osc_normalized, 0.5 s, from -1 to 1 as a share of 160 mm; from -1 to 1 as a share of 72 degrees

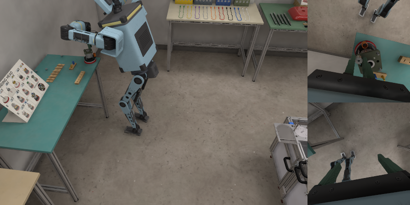R 330 -332 992, 0 1 -100, 0 -100 -1, 110. L 414 -6 948, 0 0 -100, -21 98 0, 21. Base. Camera -827 1626 2107, 25 -67 -70, -94 -34 -2

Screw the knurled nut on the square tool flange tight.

[0.000, 0.000, 0.000, 0.000, 0.000, 0.000, -1.00, 0.000, 0.002, 0.005, 0.000, 0.000, -0.825, 1.00, 0.000, 0.000, 0.000]
